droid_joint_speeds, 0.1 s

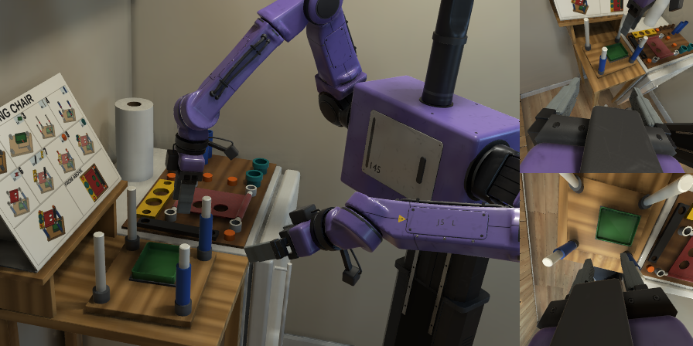R joints 156 -5 -6 114 20 -41 20, 485 -272 1068, 12 -4 -99, -33 -94 0, 50. L joints 118 57 61 120 -39 -33 -31, 474 46 1139, 20 -79 -57, -97 -24 0, 94. Torso joints 835. Base. Camera 1059 785 1735, -53 -72 -44, -82 56 7

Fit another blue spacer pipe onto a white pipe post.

[0.13, 0.18, -0.50, 0.27, -0.05, 0.21, -0.04, 0.46, 0.00, -0.01, 0.00, -0.01, 0.00, 0.00, 0.00, 0.00, 0.000, 0.000, 0.000, 0.00]
